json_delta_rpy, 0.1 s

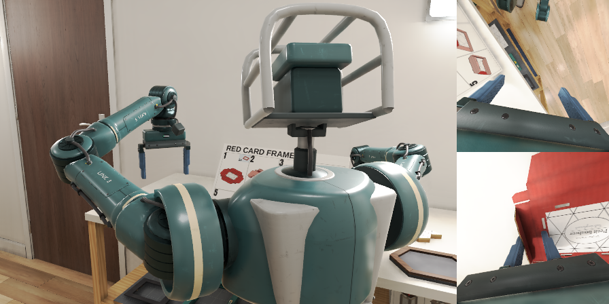R 457 -608 818, -17 -12 -98, 83 51 -21, 35. L 481 145 1027, 0 0 -100, 0 100 0, 110. Base. Camera -454 350 1287, 90 -38 -21, -39 -92 1

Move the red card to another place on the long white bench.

{"right": {"position": {"x": -1.7, "y": -1.0, "z": 6.9}, "rotation": {"roll": 2.1, "pitch": -2.7, "yaw": 0.0}, "grip": 0.29}}
